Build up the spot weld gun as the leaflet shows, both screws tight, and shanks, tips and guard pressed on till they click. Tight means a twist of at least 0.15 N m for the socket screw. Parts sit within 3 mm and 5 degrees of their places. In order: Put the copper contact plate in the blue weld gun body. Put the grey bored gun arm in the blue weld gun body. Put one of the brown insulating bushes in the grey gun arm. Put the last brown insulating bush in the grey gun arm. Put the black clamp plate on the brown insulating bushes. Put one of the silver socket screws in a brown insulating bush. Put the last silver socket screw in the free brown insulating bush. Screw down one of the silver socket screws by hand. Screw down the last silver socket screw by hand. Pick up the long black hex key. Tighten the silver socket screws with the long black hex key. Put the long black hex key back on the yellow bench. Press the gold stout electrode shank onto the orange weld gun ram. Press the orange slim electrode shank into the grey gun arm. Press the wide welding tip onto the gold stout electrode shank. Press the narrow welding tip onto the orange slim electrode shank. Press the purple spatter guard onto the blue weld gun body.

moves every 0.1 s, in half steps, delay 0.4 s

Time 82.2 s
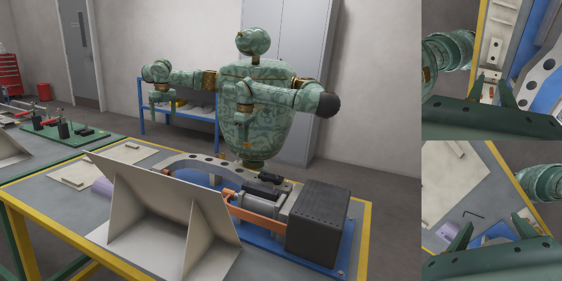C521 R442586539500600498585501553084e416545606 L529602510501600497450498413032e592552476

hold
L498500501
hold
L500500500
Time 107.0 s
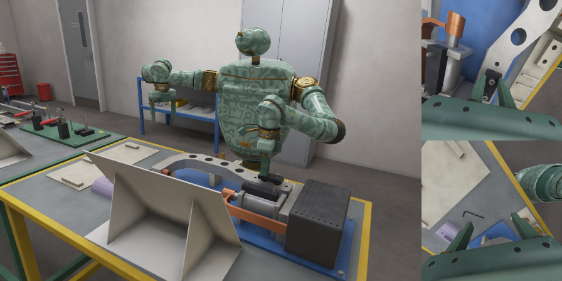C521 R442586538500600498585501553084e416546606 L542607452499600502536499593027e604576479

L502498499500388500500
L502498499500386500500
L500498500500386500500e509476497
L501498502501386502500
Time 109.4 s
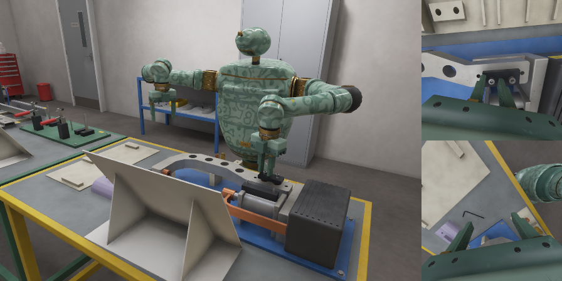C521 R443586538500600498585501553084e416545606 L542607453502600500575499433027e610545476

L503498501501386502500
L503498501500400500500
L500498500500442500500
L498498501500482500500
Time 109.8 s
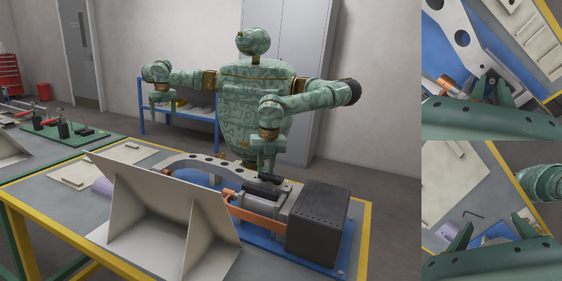C521 R442586538500600498585501553084e416545606 L542607452501600502599499511027e609539477

L500500500500498500500
hold
L503500501500500500473
hold
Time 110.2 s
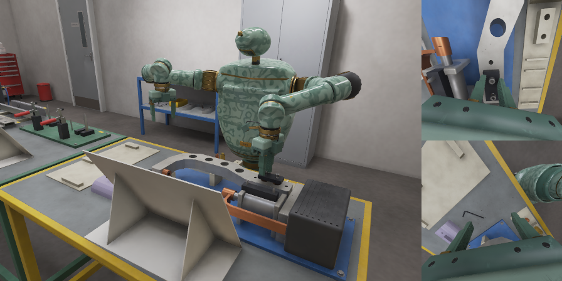C521 R442586538500600498585501553084e416545606 L542606452499600502571499570027e608535478

hold
hold
hold
hold
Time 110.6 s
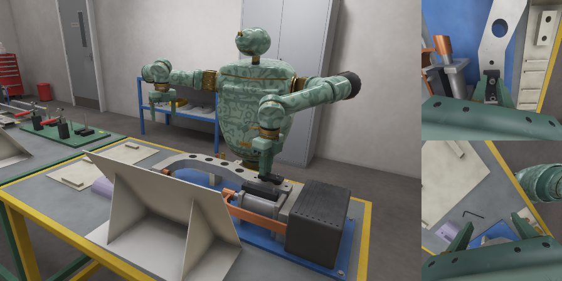C521 R442586538500600498585501553084e416545606 L542607452500600502570499571013e608535478

L500498500498514501500
L500500500498556501500
L500500500500596500500
L500500500500612500500
L500500500500612500500
L500500500500614500500
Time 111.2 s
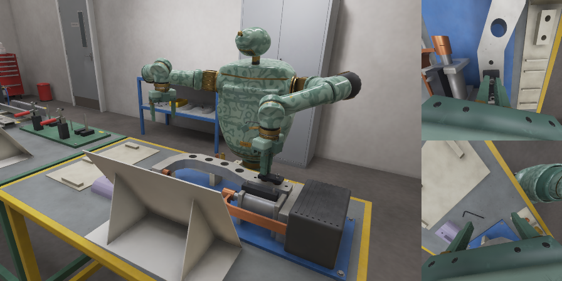C521 R442586539500600498585501553084e416545606 L542607452500600502573499568012e609535478

L500500500500614500500
L500500500500614500500
L500500500500614500500
L500500500500614500500
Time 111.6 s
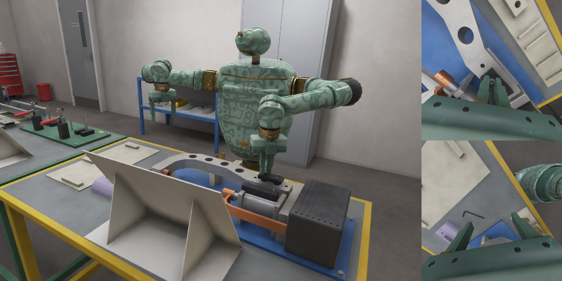C521 R442586538500600498585501553084e416545606 L542607452501600502600499500012e610541477

L500500500500614500500
L500500500500614500500
L500500500500612500500
L500500500500614500500
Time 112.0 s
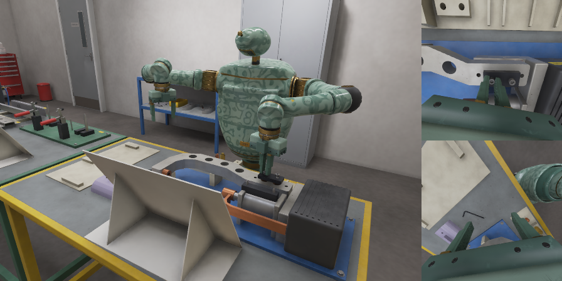C521 R442586539500600498585501553084e416545606 L542607453502600500567499426012e611547476

L500500500500614500500
L502500499500614500500
L502500499500614500500
L500500500500614500500
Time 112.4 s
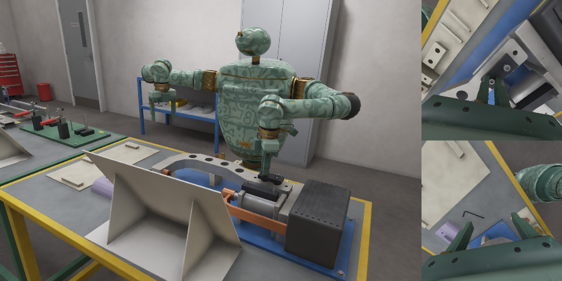C521 R442586539500600498585501553084e416545606 L543607452502600499490499400012e611552476

L499500498500614500500
L499500498500614500500
L499500498500614500500
L499500498499614503500
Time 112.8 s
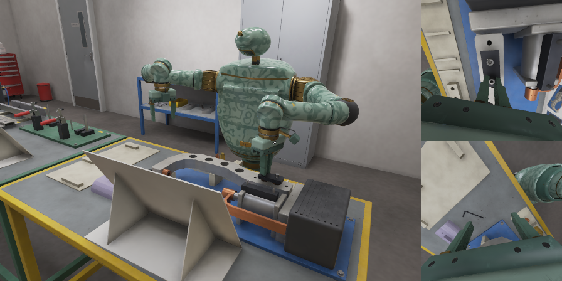C521 R442586539500600498585501553084e416545606 L543607452501600498420499441012e610558476

L499500498499616503500
L500500500498614501500
L500500500500612500500
L500500500500614500500
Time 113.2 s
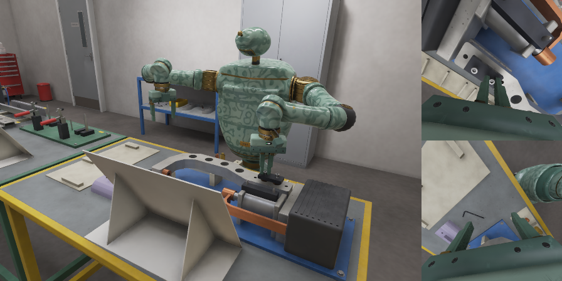C521 R443586539500600498585501553084e416545606 L543607452499600499402500519012e609563476

L500500500500614500500
L500500500500614500500
L500500500500600500500e486532507
L500500500501560502500
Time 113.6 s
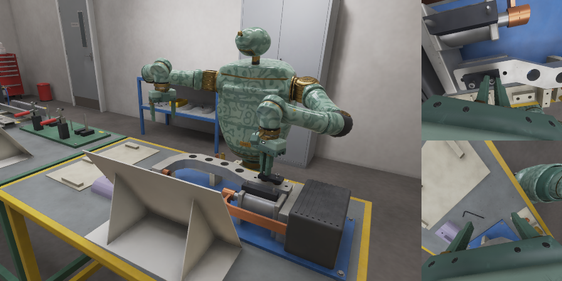C521 R442586538500600498585501553084e416545606 L542607451498600500449499586012e608569477

hold
hold
hold
L500500500498500501515
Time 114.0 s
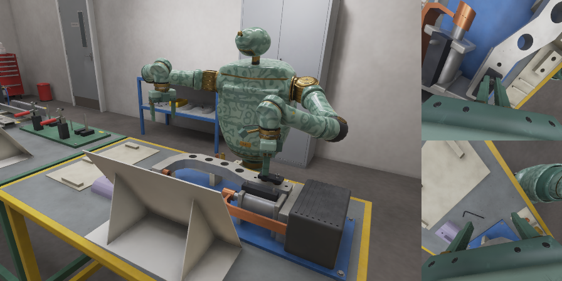C521 R442586538500600498585501553084e416545606 L542607452499600501526499597012e605575478

hold
hold
hold
L501498502500486500500
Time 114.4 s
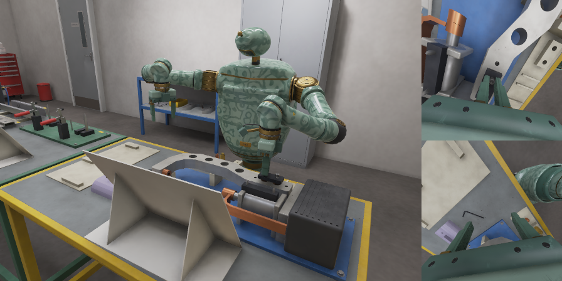C521 R442586539500600498585501553084e416546606 L542607452499600502534499594012e605576479

L501498502500444500500
L500498500500406500500
L500498500500388500500
L500498500500386500500
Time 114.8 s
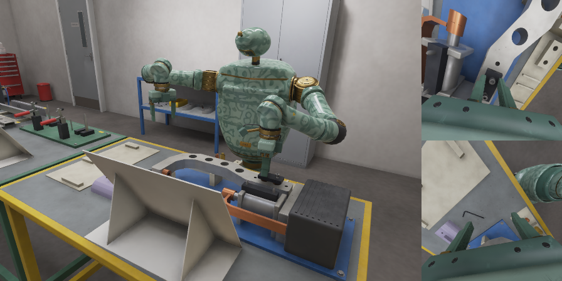C521 R442586538500600498585501553084e416546606 L542607452498600501534499594027e605576479

L501498502500386500500
L501498502501386502500
L501498502501386502500e508478497
L500500500500386500500
